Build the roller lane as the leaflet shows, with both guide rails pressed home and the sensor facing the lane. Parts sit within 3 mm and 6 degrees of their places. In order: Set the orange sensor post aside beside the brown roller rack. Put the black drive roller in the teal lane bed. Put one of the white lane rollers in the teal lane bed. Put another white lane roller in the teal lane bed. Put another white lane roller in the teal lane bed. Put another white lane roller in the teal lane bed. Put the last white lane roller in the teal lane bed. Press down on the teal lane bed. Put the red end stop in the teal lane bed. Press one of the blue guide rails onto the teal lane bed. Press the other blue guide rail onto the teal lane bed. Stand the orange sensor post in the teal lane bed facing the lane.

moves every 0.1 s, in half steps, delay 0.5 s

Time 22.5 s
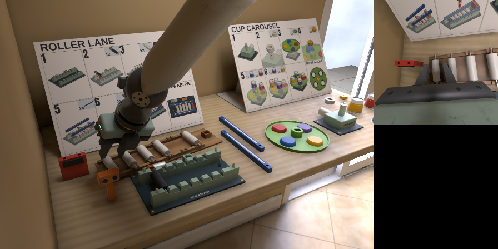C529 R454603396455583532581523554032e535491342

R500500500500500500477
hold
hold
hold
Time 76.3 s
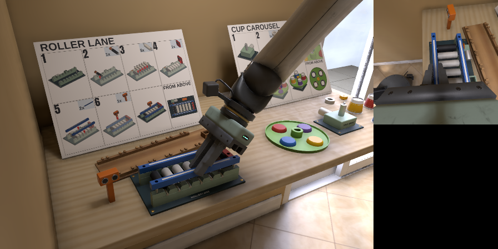C529 R503597374443577472455500589011e578481354

R500514500
R500520500
R500524500
hold
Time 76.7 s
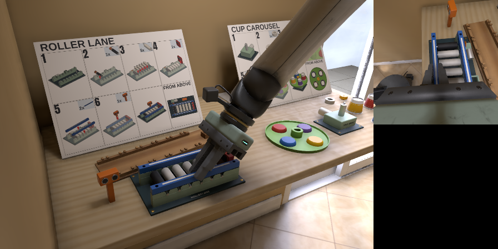C529 R503600374443577472455500589011e578483355

R500516500
R500508500
R500500500
R500496500
R500494500
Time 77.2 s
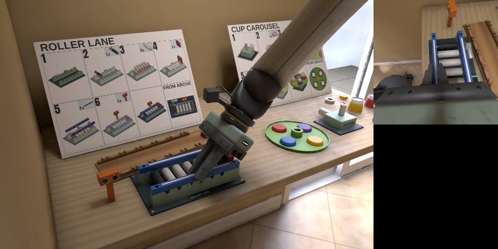C529 R503600374443577472455499589011e578483356

hold
hold
R500494500502500500512
hold
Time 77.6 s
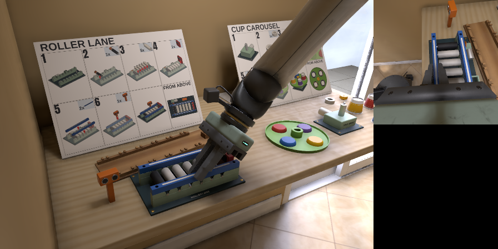C529 R503600374443577471455499589011e579483356

hold
hold
R500494500
R500480500
R486466499
